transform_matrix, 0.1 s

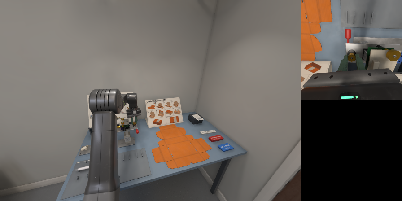R 538 -394 197, 0 1 -100, 31 95 1, 23. Camera -96 -59 707, 71 -58 -40, -63 -78 0
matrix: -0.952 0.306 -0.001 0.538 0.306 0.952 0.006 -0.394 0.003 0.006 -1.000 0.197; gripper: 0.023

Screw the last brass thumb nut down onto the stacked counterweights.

matrix: -0.953 0.302 -0.002 0.538 0.302 0.953 0.007 -0.395 0.004 0.006 -1.000 0.197; gripper: 0.038
